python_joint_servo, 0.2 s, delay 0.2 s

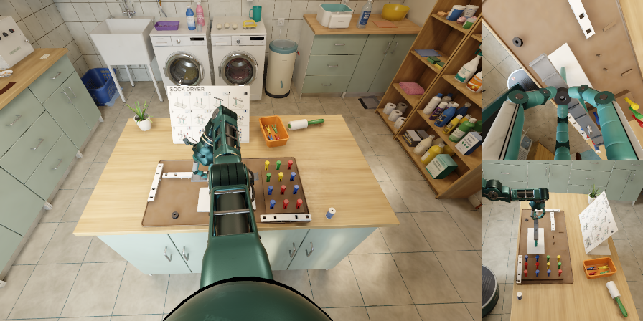R joints -10 59 33 39 -106 74, 605 164 1059, -1 1 -100, 54 -84 -2, 22, tips 0 -20 152, 16 10 151, -16 9 151. Torso joints 822. Base. Head 5 49. Camera 108 6 1714, 66 5 -75, 8 -100 0
arm.servo_j([-0.177, 1.036, 0.577, 0.683, -1.858, 1.295])
arm.gripper.move(0.022)
arm.move_thumb(0.000, -0.020, 0.152)
arm.move_index(0.016, 0.010, 0.151)
arm.move_middle(-0.016, 0.009, 0.151)
torso.move(0.822)
base.move(0.000, 0.000, 0.000)
head.move(0.080, 0.853)

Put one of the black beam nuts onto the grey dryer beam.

arm.servo_j([-0.180, 0.793, 1.086, 0.669, -1.647, 1.962])
arm.gripper.move(0.007)
arm.move_thumb(0.000, -0.008, 0.146)
arm.move_index(0.004, -0.001, 0.143)
arm.move_middle(-0.004, -0.001, 0.145)
base.move(0.000, 0.000, 0.001)
